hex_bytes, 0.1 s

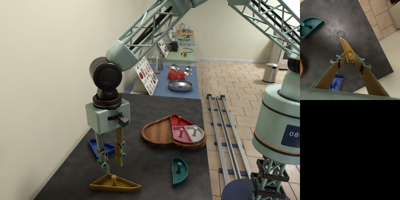R -130 528 603, 0 100 0, -75 0 -66, 42. Base. Camera 646, 1 42 91, 100 -1 0

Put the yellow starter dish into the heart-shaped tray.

8047F584F800800800C27800800800
